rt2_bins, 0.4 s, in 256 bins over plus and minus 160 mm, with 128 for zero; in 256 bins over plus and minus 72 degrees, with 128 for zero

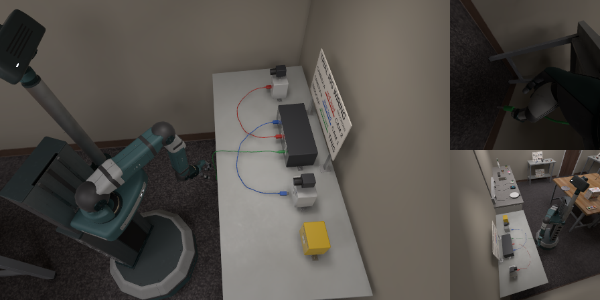R 290 447 618, 51 9 -86, -13 99 3, 28, tips 15 17 124, 15 76 125, 6 44 74. Base. Camera 696 -214 2024, -22 50 -84, 95 31 -6

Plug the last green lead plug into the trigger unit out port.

0 135 130 122 128 127 128 181 128 128 128 128 128 128 128 128 128 128 128 128
